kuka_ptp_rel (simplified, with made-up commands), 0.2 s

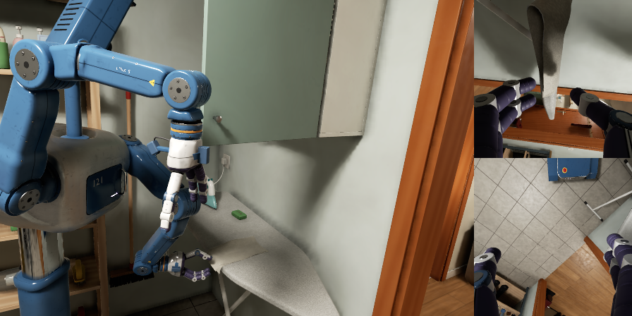R joints 162 0 80 0 -81 -90, 546 -225 1329, 0 0 -100, 0 100 0, 126, tips 0 -75 146, 12 74 147, -12 74 147. L joints 74 -20 110 -129 -113 24, 426 246 879, 89 44 -9, 7 6 100, 42, tips 0 30 146, 12 -29 147, -12 -29 147. Torso joints 831. Camera 800 -769 1601, -26 93 -26, 96 29 7

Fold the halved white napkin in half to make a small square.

L: PTP_REL {A1 0.68, A2 0.33, A3 -2.07, A4 1.75, A5 2.86, A6 -0.80}
